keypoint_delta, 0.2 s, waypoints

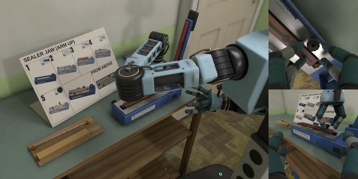R 259 665 803, -98 2 18, 18 -1 98, 112, tips 19 -66 131, 19 66 131, -19 66 131, -19 -66 131. L 113 672 900, 0 100 0, 6 0 100, 33, tips 18 24 131, 19 -25 131, -19 -24 131, -19 23 131. Base. Camera 757, 2 62 79, 100 -4 0

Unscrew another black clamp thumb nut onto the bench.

R500500500500500500500500500t500500500i500500500m500500500r500500500 L498501491523499493476499507t500500500i500499500m500500500r500500500 B500500500
